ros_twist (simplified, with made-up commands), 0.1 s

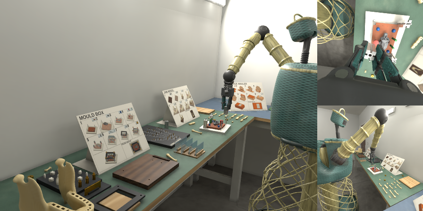R 515 24 1040, 0 -1 -100, 100 -1 0, 24. Base. Camera -273 1917 1487, 58 -78 -22, -79 -61 4

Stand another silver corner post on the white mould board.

twist: {linear: {x: -0.015, y: 0.140, z: -0.012}, angular: {x: 0.02, y: 0.00, z: 0.40}}
gripper: {position: 0.000}
cmd_vel: {linear: {x: 0.000, y: 0.000}, angular: {z: 0.00}}
